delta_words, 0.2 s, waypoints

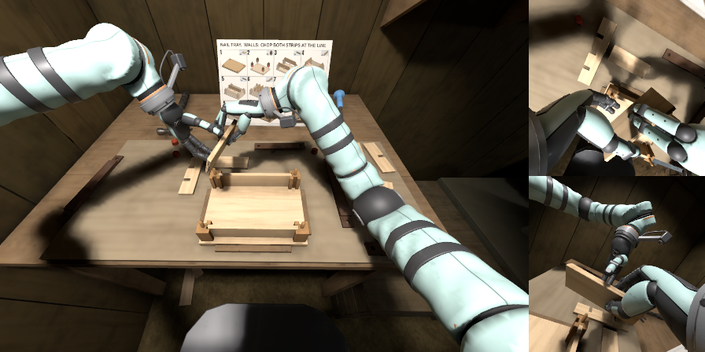R -92 274 338, -48 85 -22, -87 -42 26, 4, tips 12 30 104, 20 46 106, 4 46 105. L -114 271 314, 87 42 -25, 41 -91 -11, 67, tips 13 1 104, 20 -79 106, 5 -79 105. Base. Head 1 42. Camera 463, 0 77 63, 100 0 0

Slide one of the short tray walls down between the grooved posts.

R right 0 close 4t503519492i498489495m500492495 L left 21 up 9 away 6 tipaway 1 cw 1 close 1t500500500i500500500m500500500 B500500500 E500500
